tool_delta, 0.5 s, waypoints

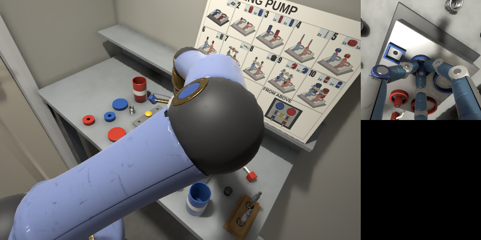R 41 521 444, 0 100 0, 63 0 78, 12, tips 0 -13 145, 11 7 146, -13 8 146. Base. Camera 589, 6 73 68, 100 -8 0

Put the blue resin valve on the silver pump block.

R500500500500500500514t500490501i509505500m492505500
